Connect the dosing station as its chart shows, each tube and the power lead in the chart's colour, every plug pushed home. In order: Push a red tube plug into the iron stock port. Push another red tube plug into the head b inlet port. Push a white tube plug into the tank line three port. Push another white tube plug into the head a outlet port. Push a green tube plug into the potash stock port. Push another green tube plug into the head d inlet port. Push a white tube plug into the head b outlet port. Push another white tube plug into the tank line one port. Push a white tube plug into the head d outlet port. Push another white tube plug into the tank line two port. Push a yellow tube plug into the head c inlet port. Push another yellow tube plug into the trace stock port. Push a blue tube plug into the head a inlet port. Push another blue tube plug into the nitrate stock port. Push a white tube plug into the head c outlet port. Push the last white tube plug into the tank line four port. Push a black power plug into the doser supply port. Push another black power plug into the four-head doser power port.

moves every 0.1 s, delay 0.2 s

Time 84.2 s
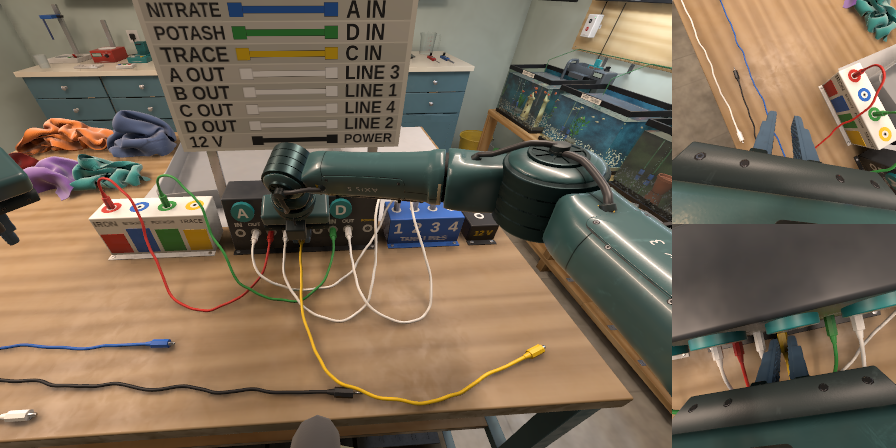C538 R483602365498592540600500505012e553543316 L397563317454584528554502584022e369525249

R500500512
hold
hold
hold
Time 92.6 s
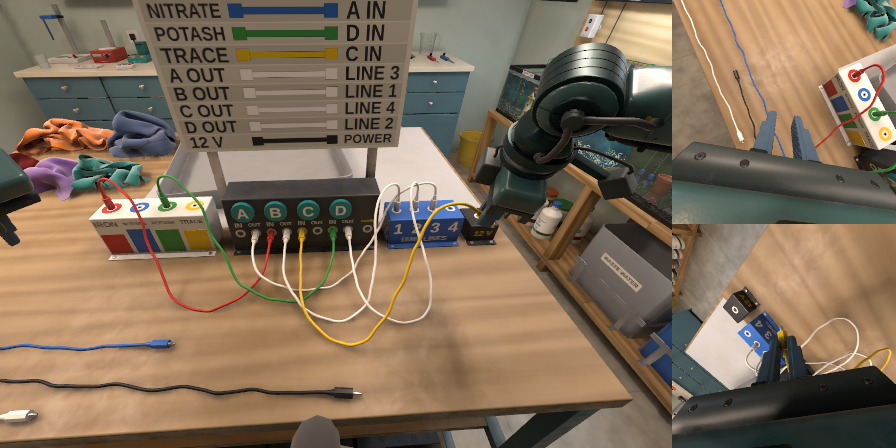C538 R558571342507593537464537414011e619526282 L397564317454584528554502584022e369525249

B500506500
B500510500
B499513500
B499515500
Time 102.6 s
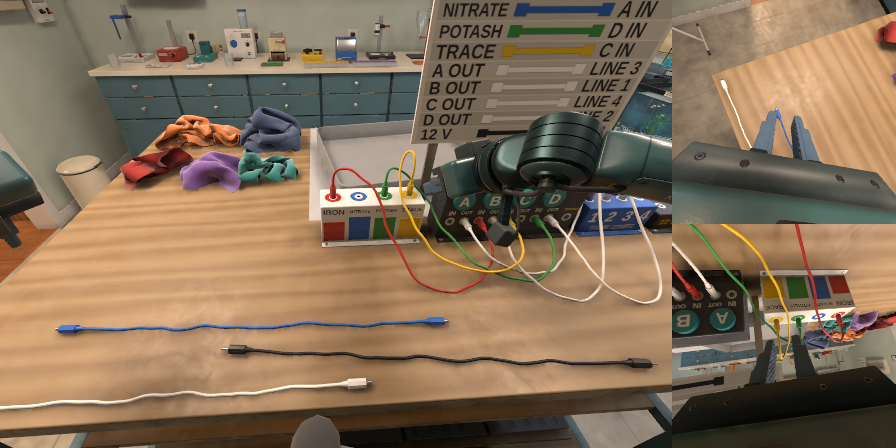C538 R543569356477569569408508461023e621536281 L396567317452584526550502586022e370525250

R498510487490489487500 L497513501500494501500
R498511488491489487500 L497513501500494501500
R498511487491490488500 L497512502501494501500
R499510487491490488500 L498511502501494501500
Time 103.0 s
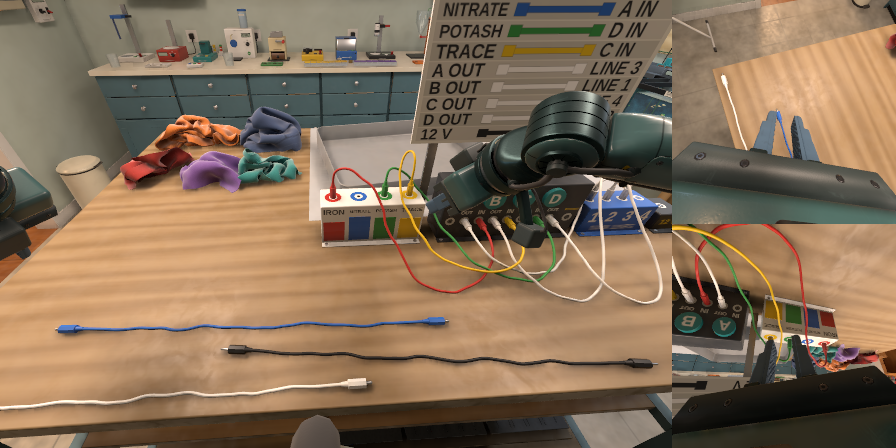C538 R542574350481582555418518445023e619533284 L395573318448583522542502591022e370525252

R498510488491489488500 L498511501501494501500
R499510488491489487500e489492511 L497511501500494501500
R499509488491490487500e490490510 L497510502500494501500
R499508488491490488500 L498509502501494502500
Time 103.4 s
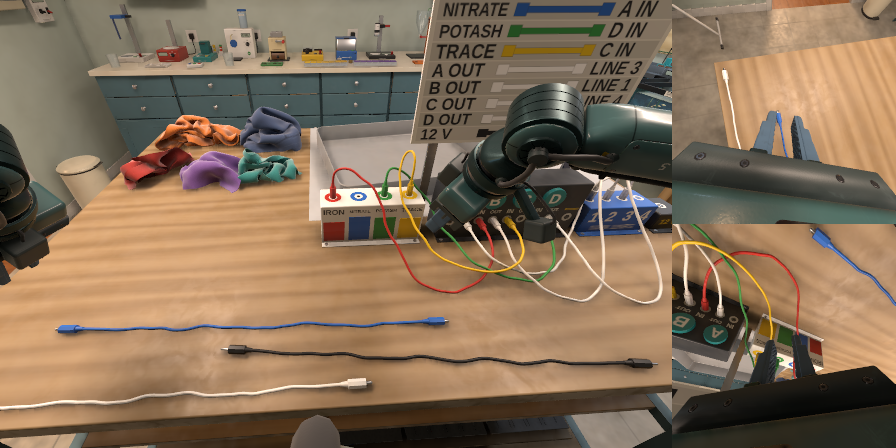C538 R542577345489590542431523431023e615530288 L394577318445582518534502594022e371525255

R500508488492490488500 L498508501501494502500
R500508488492490488500 L497508501500494501500
R500508488491489487500 L497508501500494501500
R500507488491489487500 L498508501501494501500
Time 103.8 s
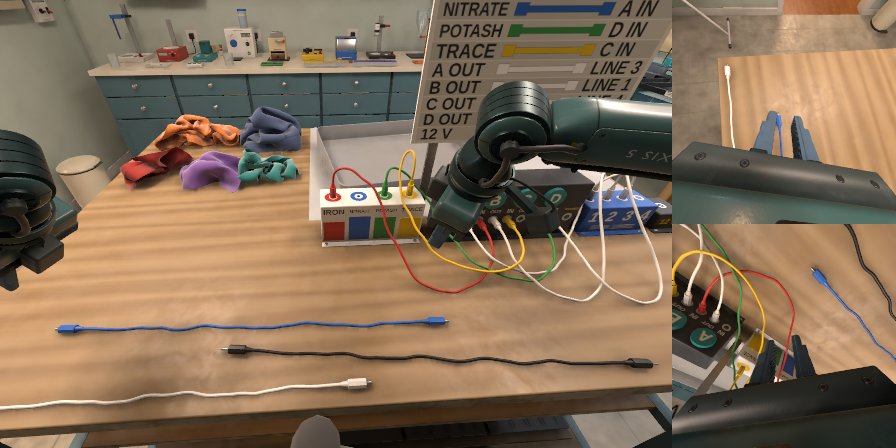C538 R541581340501596529447525419023e610527293 L393580319442580513525502597022e372525259

R500507488491490487500 L498507502501494501500
R500507488491490488500 L498506502501494501500
R500507488491490488500 L497507501500494501500
R500508488491490488500 L497508501500494501500
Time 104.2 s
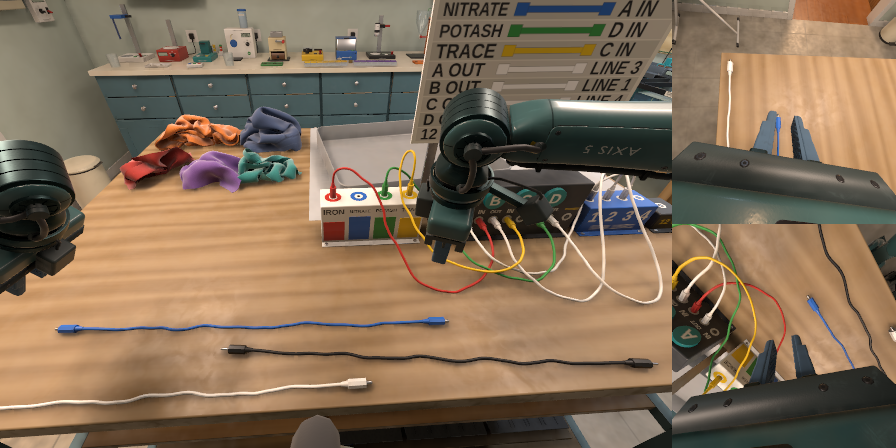C538 R541584334516597517467521408023e603525298 L392584320439579509515501599022e374525262

R500509488492490488500 L498510501501494501500e504497507
R501511488492489487500 L498513501501494501500e504499508
R501515489491489487500 L498515502500494501500
R500518490491490488500 L497519502500494501500
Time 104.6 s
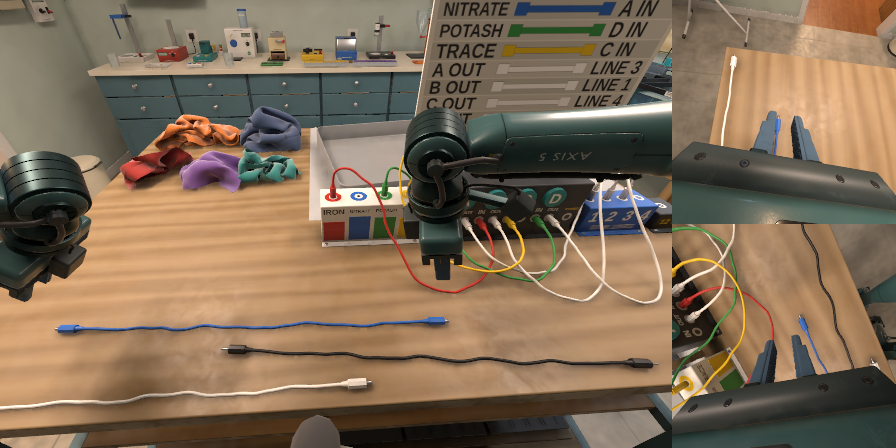C538 R542588329533594508486514402023e595525303 L390588320437578503506501600022e375525266

R500521491493492490500 L498522501501495501500
R500521492494493492500 L499522500501496501500
R500517494495495494500 L499517500
R500511497497497496500 L499512501500499500500
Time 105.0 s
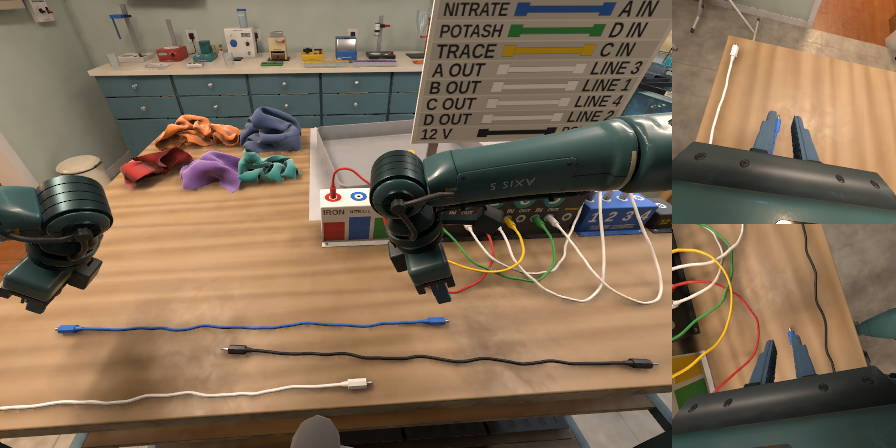C538 R542598324548588502502502400023e587529308 L390599321436577498497500600022e377528270

R500506498499498498500 L500506500500499500500
hold
L500500500
hold
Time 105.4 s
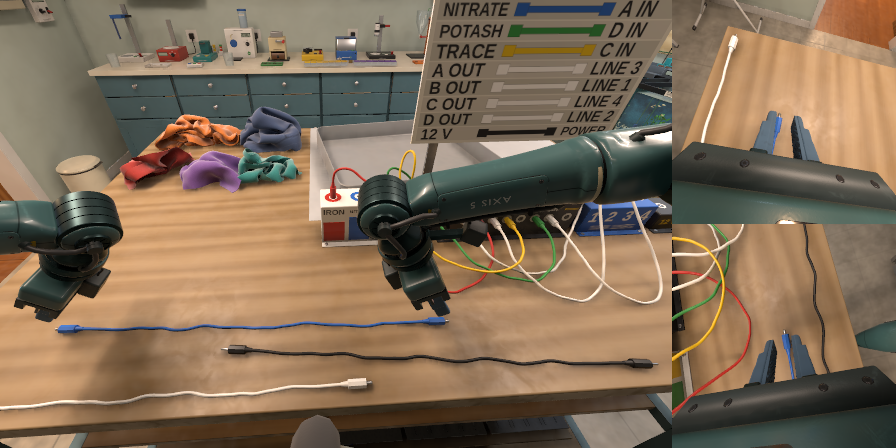C538 R542601324550586502504500400023e585530309 L389601321436577498496500600022e378529271

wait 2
R500510501 L501510499500501500500
R500521501e495508503 L501521498500503500500
R500523501 L501523499500503500500e498515501
R500520501 L500520499
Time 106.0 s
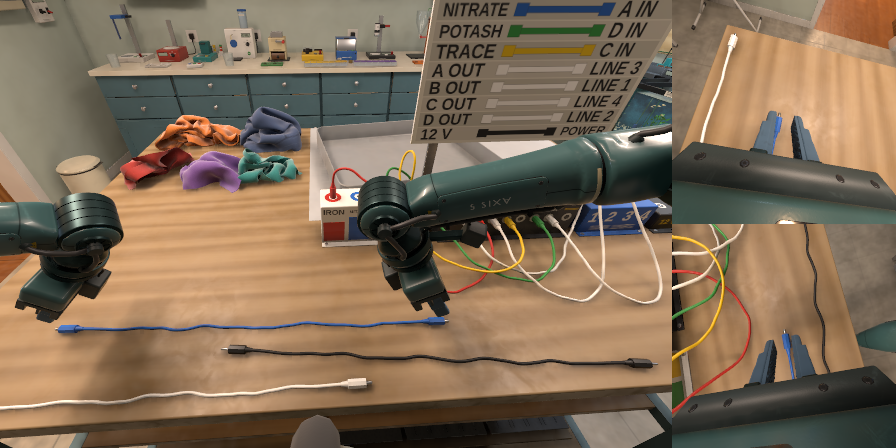C538 R542604324550587502504500400023e584532310 L390604321436577498498500600022e378531272

R500516500 L500515499
R500512500 L500512500
R500507500 L500507499
L500502500
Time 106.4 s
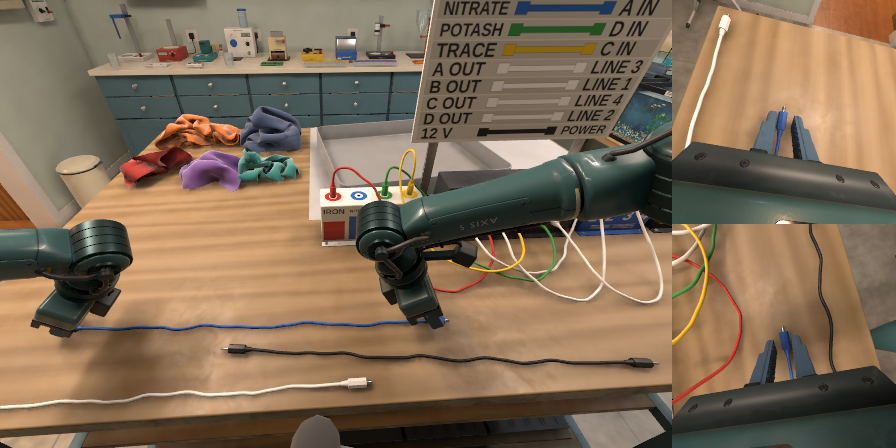C538 R542612324550586502504500400023e583536311 L390612320436577500500500600022e378535273

hold
R500500500500500500478 L500500500500501500478
hold
L500500500500500500500
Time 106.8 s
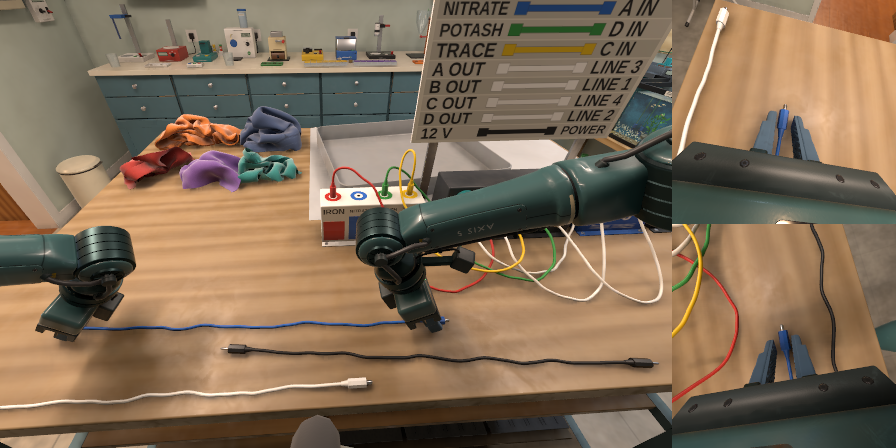C538 R542613324550587502504500400021e583536311 L390613320436577500500500600022e378535273

hold
hold
hold
R501491502500498500500 L505491503501499499500
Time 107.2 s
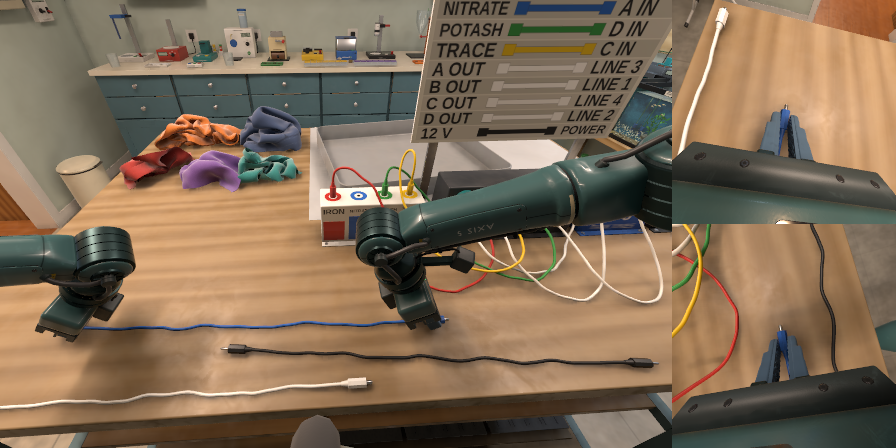C538 R542613324550587502504500400012e583536311 L390613320436577500500500600012e378535273

R503481505500496500500 L511481506503497497500
R504471507500494500500 L517472508504496495500
R504465508500492500500 L523466510505494493500
R506464510500489499500 L531465511507492491500
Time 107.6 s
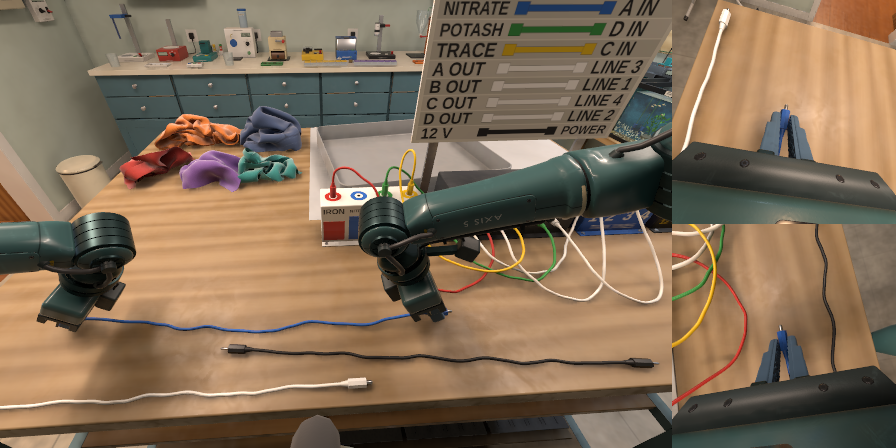C538 R543605326550587505510500400012e585532310 L394605322439579501496496600012e378533273

R507467513500487499500 L536467512509491489500
R507470514500486500500 L540471513510491488500
R508474514500485500500 L541475512510490488500e510487510
R508478515500485500500 L541479511510490488500e510489510
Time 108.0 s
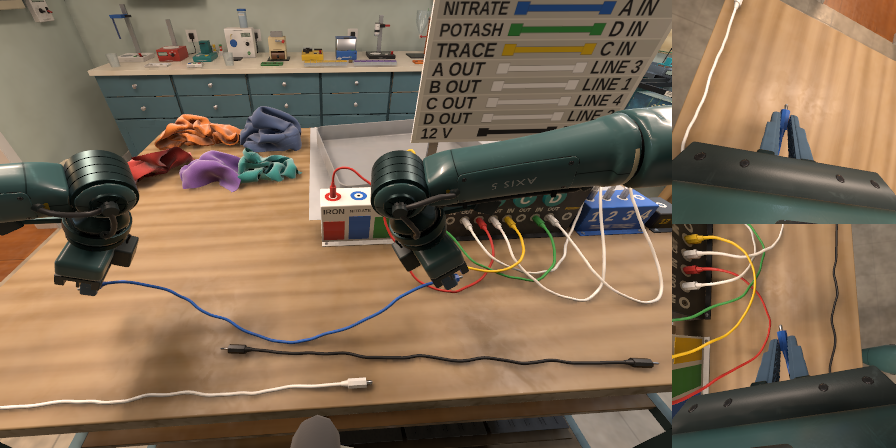C538 R546589332548586516531500405012e590524306 L412590328454589505480484597012e381528276

R507480514500485500500 L542481511510490487500e511490510
R507482514500485500500 L541484511510490487500
R507484514500486500500 L541484512510491488500
R507487514500486500500 L542485514510491488500
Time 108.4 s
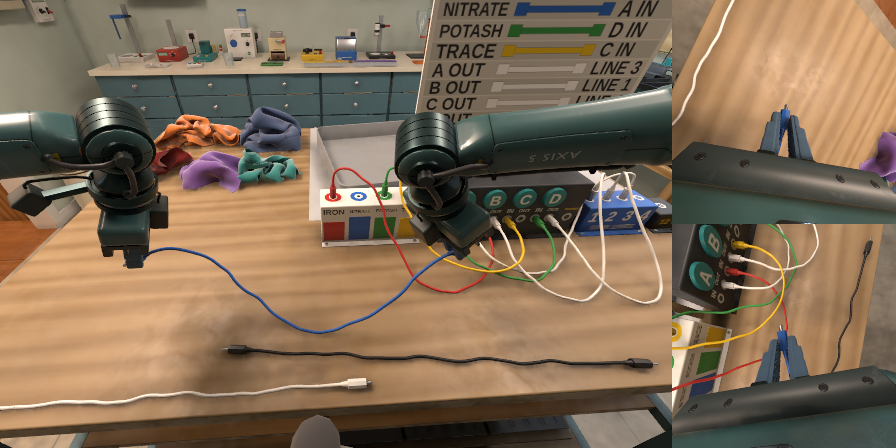C538 R549581338543586525550500413012e596520301 L428582333468594512463476590012e386523281

R508489514501485500500 L542487515510490487500
R508492513500485500500 L542489516510490488500
R508494513500485500500 L544490517510490488500
R508497514500485500500 L545491518510491487500
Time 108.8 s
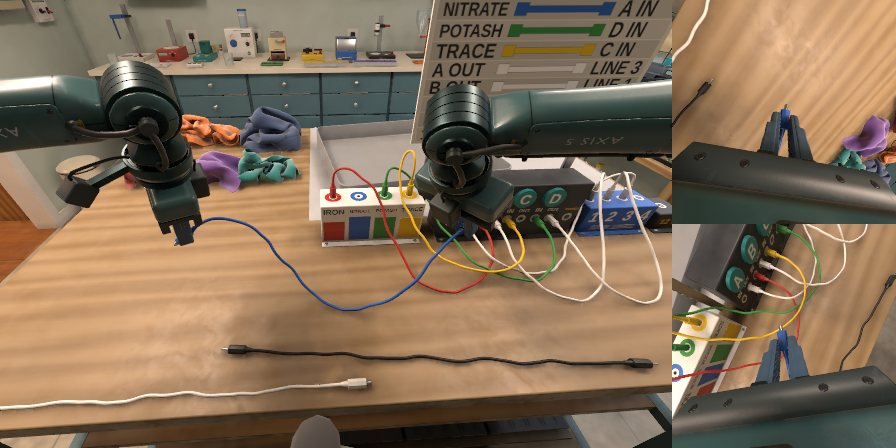C538 R553576344536587535570500429012e602519297 L450576340485596525443471577012e392522287

R508500513500485500500e512501490 L544492519510491487500e520496514
R508503512501486500500 L544493520510490488500
R509505512501486500500 L545494522510490488500
R509508513500485500500 L546496524511491488500
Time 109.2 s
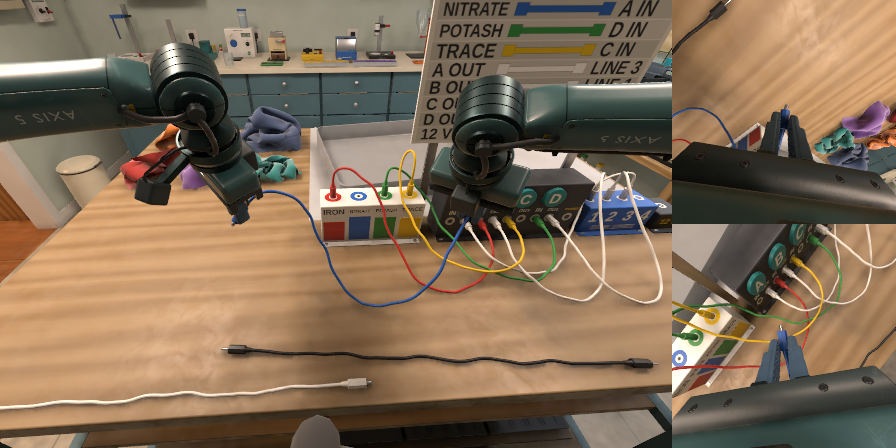C538 R556576349528586542583500444012e607520293 L467572348497593536429472565012e402520294

R509511512500485500500 L545497524511491488500
R509513512500485500500 L544497524510490487500
R508514512500485500500 L544498525510490487500
R508515513500486500500 L543500527511491488500
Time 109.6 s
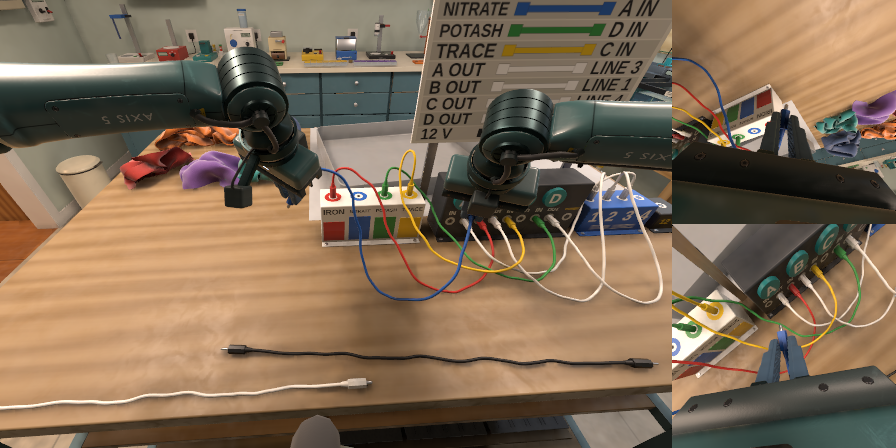C538 R560581355516586548595500468012e613525289 L490571360508585552414480547012e414522301

R508516514500486500500 L541503528511491488500e531507511
R506521515500485500500 L537506531511490488500
R504524516500485500500 L531510532510490488500
R502527517500487500500 L521515531509492489500
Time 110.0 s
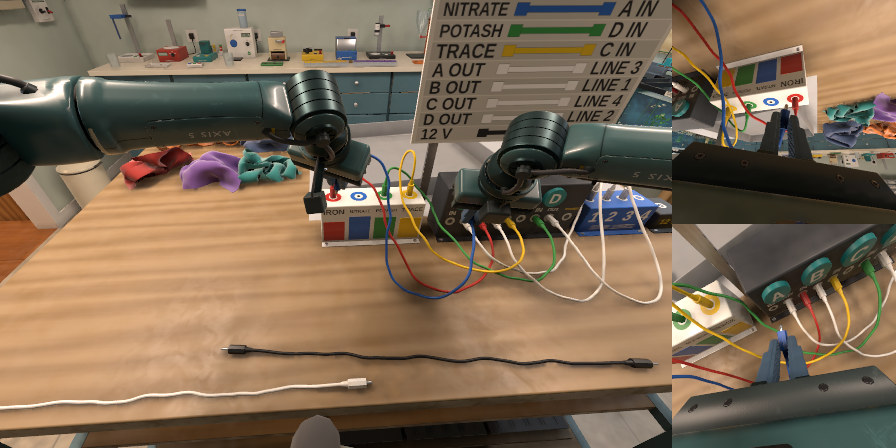C538 R563588361507586550599500487012e616530286 L506572371513575564406489533012e429526306

R500527516500490500500 L511517528508494492500
R498522513500493500500 L505515522506495495500
R498515509501495500500 L502512515504496496500
R499508504 L500506508
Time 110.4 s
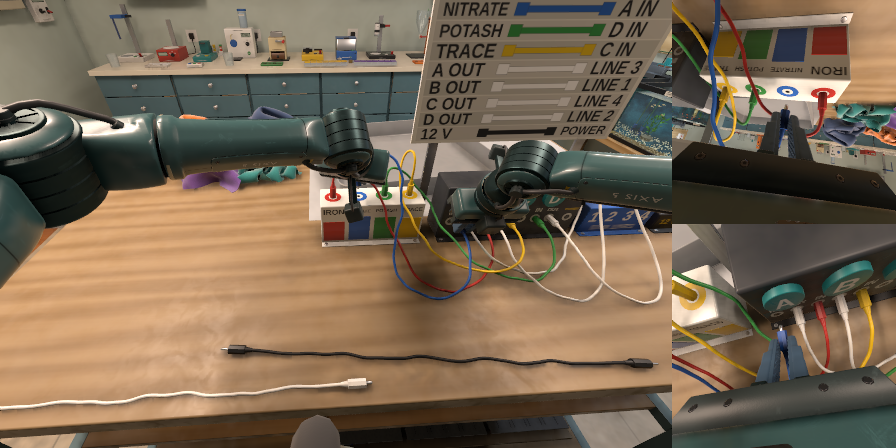C538 R563600368499587550600500503012e615535289 L513578383515566574402498522012e437534309

R500502501
hold
hold
hold
R500500503499500501500 L500504500
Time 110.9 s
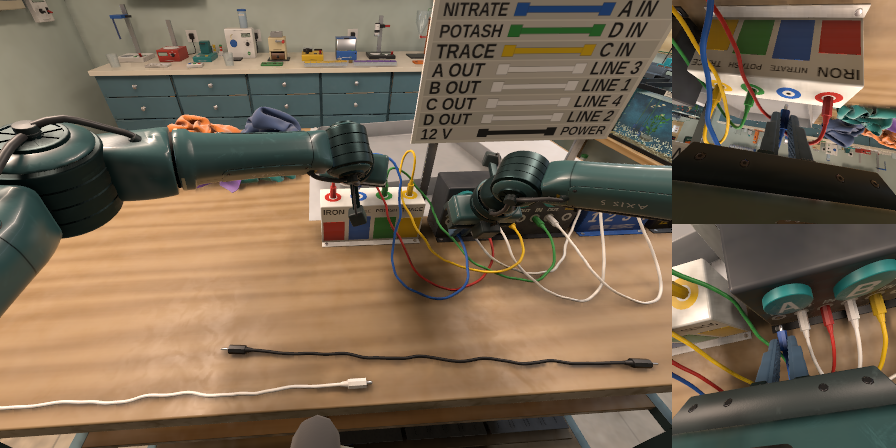C538 R563602369498586551600500506012e615536289 L513580385516564575402500520012e438536309

R499500506 L500507499
R499501506 L500507499
R500501505 L500506500
R500500505 L500506500
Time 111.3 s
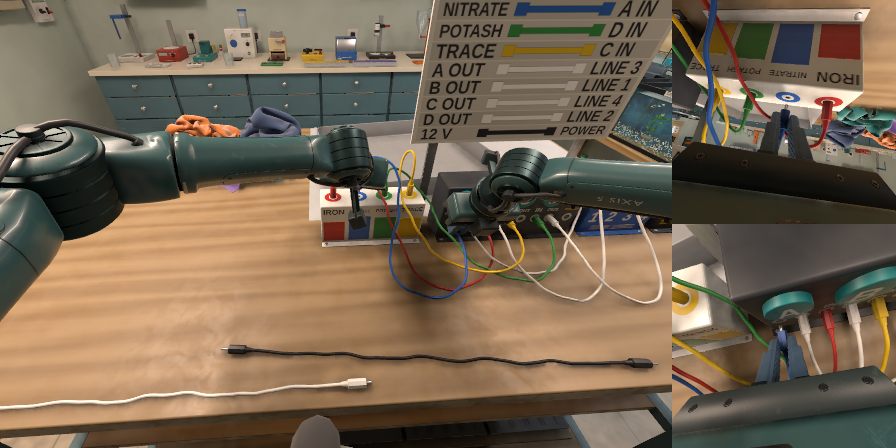C538 R563602371497587550600500506012e614536290 L513582385516564575402500520012e438537309

R499500506 L500506500
R499500508e495497505 L500508500
R499500510 L500511500
R499500511 L500514500
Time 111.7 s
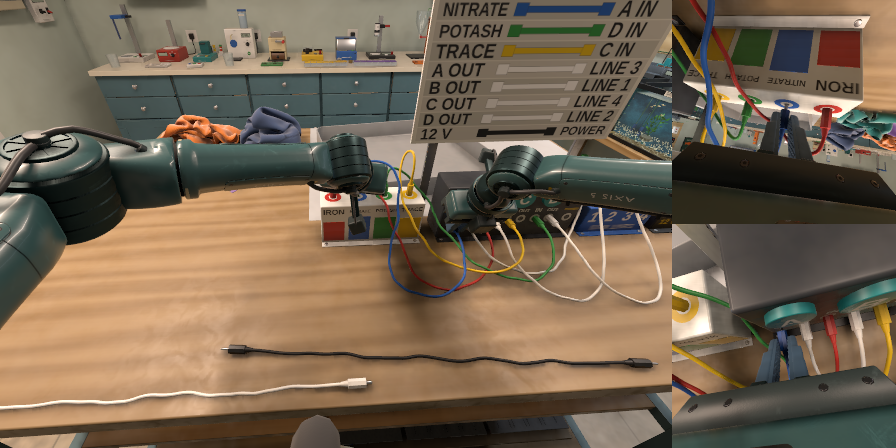C538 R563603373497587549600500505012e613536292 L513585385516564576402500520012e438539310

R499500512 L500516500
R500500510 L500514501
hold
hold
